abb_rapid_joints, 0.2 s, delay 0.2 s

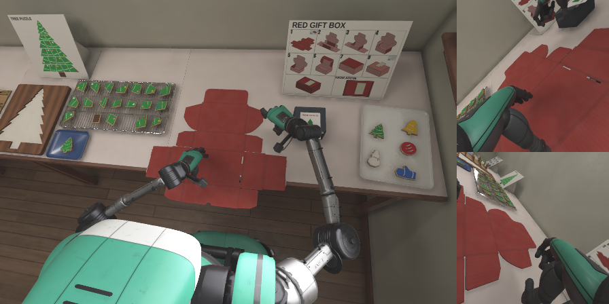R joints 46 44 -33 84 82 -49 -34, 627 -205 882, 24 23 -94, 67 66 33, 29, tips 16 16 107, 16 77 108, 6 44 74, -10 40 67, -21 39 60. L joints 35 33 -49 127 17 -89 47, 431 53 847, 0 0 -100, -98 21 1, 96, tips 15 12 123, 21 -104 125, 4 -106 126, -12 -106 122, -28 -103 103. Torso joints 236. Base. Camera 149 -210 1764, 36 16 -92, 13 -98 -12
T_ROB_R: MoveAbsJ [45.9,44.2,-33.3,84.2,82.2,-49.3,-34.4], vmax, fine, tool0;
T_ROB_R: g_MoveTo 29.0;
T_ROB_R: Set_thumb [16.0,16.5,106.8];
T_ROB_R: Set_index [16.0,77.4,108.0];
T_ROB_R: Set_middle [6.1,43.6,74.4];
T_ROB_R: Set_ring [-10.1,40.2,66.5];
T_ROB_R: Set_little [-21.4,39.1,59.7];
T_ROB_L: MoveAbsJ [34.8,32.9,-49.4,126.6,17.2,-89.0,47.3], vmax, fine, tool0;
T_ROB_L: g_MoveTo 96.0;
T_ROB_L: Set_thumb [15.2,12.2,122.9];
T_ROB_L: Set_index [20.8,-104.2,124.7];
T_ROB_L: Set_middle [4.1,-105.5,125.6];
T_ROB_L: Set_ring [-12.4,-106.1,121.9];
T_ROB_L: Set_little [-28.3,-102.9,103.0];
Set_torso [236.5];
Set_base [0.0,0.0,0.0];

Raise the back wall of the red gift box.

T_ROB_R: Set_thumb [15.7,16.6,106.9];
T_ROB_R: Set_index [15.4,77.5,107.6];
T_ROB_R: Set_middle [6.1,43.6,74.5];
T_ROB_R: Set_ring [-10.1,41.0,66.1];
T_ROB_R: Set_little [-20.7,38.6,59.3];
T_ROB_L: MoveAbsJ [34.0,33.1,-49.8,126.1,16.4,-87.8,47.4], vmax, fine, tool0;
T_ROB_L: g_MoveTo 76.4;
T_ROB_L: Set_thumb [15.4,0.4,124.7];
T_ROB_L: Set_index [20.6,-91.3,126.0];
T_ROB_L: Set_middle [4.1,-92.9,125.6];
T_ROB_L: Set_ring [-12.3,-89.7,121.8];
T_ROB_L: Set_little [-27.9,-92.9,107.6];
Set_base [0.2,-0.1,0.0];
